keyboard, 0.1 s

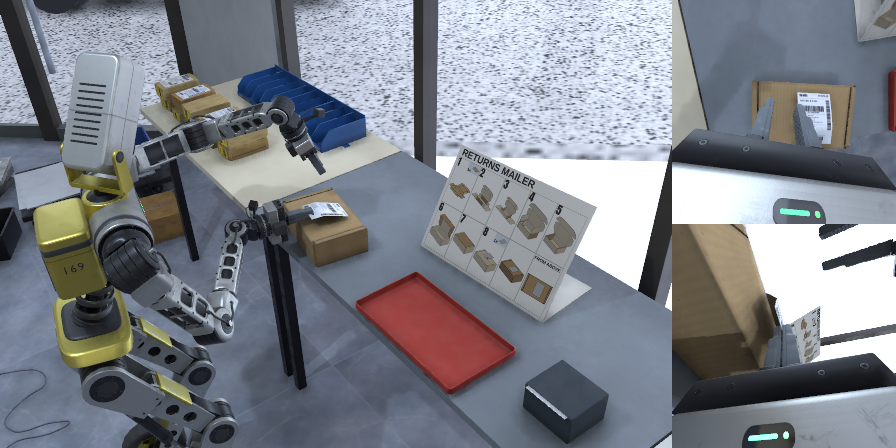R -150 1036 1574, 92 0 40, 0 -100 0, 0. L -114 951 1676, 41 91 10, 24 0 -97, 28. Base. Camera 1948, -4 57 82, 100 7 0

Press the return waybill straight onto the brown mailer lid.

L> d9 f8 s10 k1 q1 j1 z4
